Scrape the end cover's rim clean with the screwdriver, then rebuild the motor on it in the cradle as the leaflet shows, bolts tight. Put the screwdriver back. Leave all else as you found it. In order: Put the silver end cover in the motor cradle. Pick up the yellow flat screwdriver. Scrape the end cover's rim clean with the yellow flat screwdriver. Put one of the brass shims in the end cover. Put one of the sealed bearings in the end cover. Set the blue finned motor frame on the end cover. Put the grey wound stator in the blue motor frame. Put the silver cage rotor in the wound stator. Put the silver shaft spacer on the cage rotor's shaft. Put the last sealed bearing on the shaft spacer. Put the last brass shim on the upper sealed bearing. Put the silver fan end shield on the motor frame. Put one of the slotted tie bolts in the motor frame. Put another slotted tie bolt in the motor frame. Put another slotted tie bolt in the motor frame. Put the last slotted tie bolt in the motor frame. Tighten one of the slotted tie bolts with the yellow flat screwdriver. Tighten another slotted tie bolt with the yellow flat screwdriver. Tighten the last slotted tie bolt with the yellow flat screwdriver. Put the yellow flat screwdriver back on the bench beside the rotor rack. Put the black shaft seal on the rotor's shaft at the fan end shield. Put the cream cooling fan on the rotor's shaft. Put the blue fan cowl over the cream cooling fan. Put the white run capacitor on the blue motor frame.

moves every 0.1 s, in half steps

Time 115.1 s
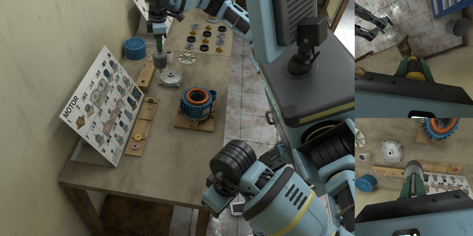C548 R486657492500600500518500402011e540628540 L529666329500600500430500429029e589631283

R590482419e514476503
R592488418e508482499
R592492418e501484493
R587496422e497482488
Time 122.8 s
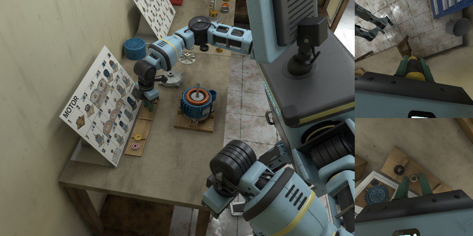C548 R469725476500600500565500424021e526654526 L529666328500600500430500429029e589631283

hold
hold
hold
hold
R500474500
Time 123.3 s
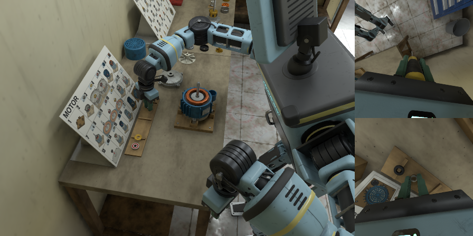C548 R469725476500600500565500424018e526654526 L529666328500600500430500429029e589631283

R502448499
R512422491e505460507
R523408478e507450506
R533402465e504452500
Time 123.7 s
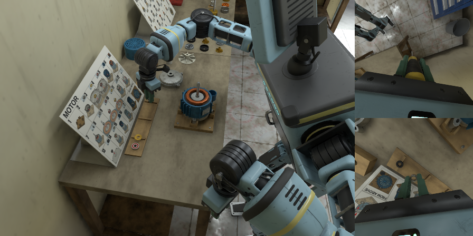C548 R472707473500600500565500424018e527646527 L529666329500600500430500429029e589631283

R543404457e506452498
R550406454
R557410454
R567416458
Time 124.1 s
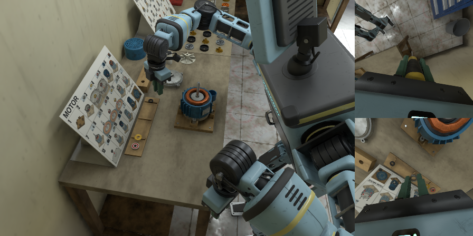C548 R484686463499600500565500424018e528636526 L529666328500600500430500429029e589631283

R580424468
R592438482e523464519
R601454494e527468526
R602468507e531480535
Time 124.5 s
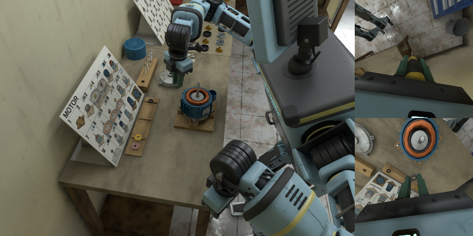C548 R505674460499600500565500424018e533629530 L529666328500600500430500429029e589631283

R597482515e531488535
R578490516
R555498513
R527500509
